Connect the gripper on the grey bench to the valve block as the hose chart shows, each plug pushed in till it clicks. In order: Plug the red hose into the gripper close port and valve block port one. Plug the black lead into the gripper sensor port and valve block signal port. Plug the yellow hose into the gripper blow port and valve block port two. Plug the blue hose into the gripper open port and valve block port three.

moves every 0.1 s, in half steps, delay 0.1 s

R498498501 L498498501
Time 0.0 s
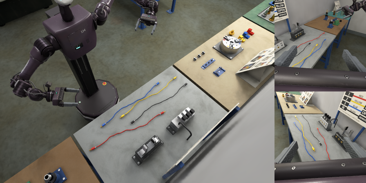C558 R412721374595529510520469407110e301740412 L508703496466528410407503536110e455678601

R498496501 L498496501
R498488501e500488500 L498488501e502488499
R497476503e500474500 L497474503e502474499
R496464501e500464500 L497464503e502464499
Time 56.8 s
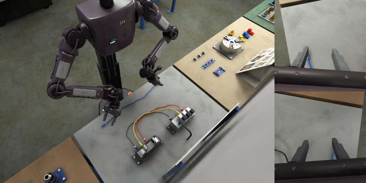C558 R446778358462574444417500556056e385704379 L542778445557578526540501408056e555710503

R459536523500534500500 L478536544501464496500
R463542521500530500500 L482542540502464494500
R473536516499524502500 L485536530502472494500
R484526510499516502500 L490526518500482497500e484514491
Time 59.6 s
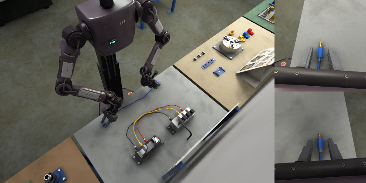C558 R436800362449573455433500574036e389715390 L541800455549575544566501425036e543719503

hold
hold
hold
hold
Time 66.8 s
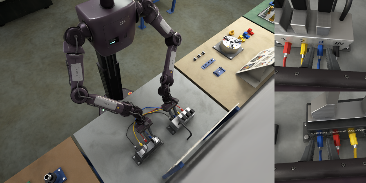C558 R520791337544574449424500435028e417706372 L567791376542575449423500436028e558707482

hold
hold
R492484506 L494484508
R485468511 L490468515
R473446519 L488446529
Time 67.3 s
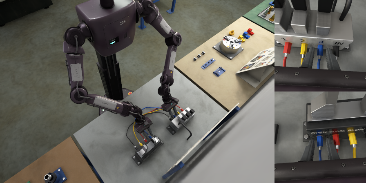C558 R520790337544574449424500435028e416706372 L566789376542575449423500436028e559706483

R462430523500500500540 L485430542500500500540
R454424524500498500540 L487424549500500500540
R449426520500500500540 L490424552500500500540
R447428515500500500540 L496426551500500500540
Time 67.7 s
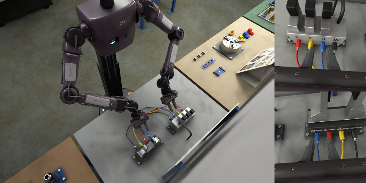C558 R512776342544574449424500435030e404701369 L563776384542575449423500436028e564702493

R446430511 L499428554500500500538
R443432509 L502428557
R443434509 L503434558
R454450508 L502448547
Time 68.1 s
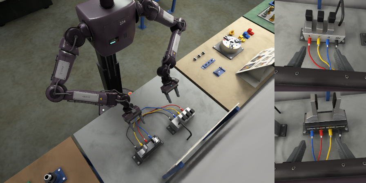C558 R500760344544574449424500435070e390694368 L563760396542575449423500436068e568695506

R469468505 L502466531
R486484501 L503484515
R496496499
hold
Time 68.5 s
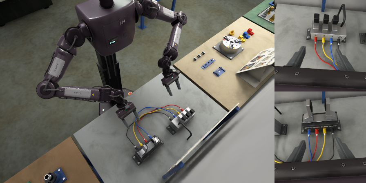C558 R493752345544574449424500435070e383689368 L563751403542575449423500436070e569690513

hold
hold
hold
hold
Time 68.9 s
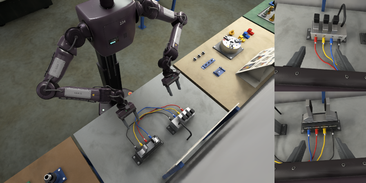C558 R493752345544574449424500435070e383689368 L563752403542575449423500436070e569690513

hold
hold
hold
hold
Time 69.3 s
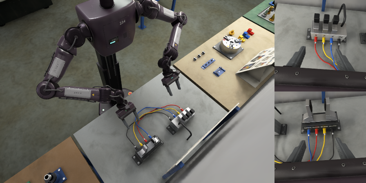C558 R493752345544574449424500435070e383689368 L563752403542575449423500436070e569690513

hold
hold
hold
hold
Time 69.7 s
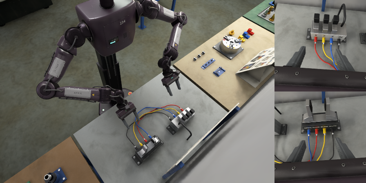C558 R493752345544574449424500435070e383689368 L563752403542575449423500436070e569690513

done
